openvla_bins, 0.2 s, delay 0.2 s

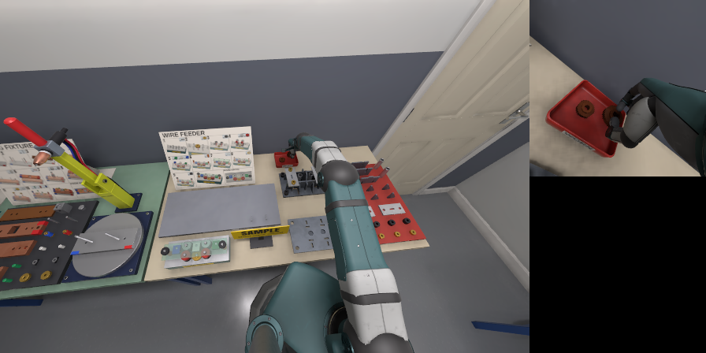R 150 -128 1012, 0 58 81, -6 -81 58, 7, tips 17 31 107, 18 62 108, 7 44 64. Base. Head 34 55. Camera 807, 0 -58 -82

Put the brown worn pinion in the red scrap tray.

128 128 128 128 128 128 0 128 128 128 128 128 128 128 128 128 128 128 128 128 128
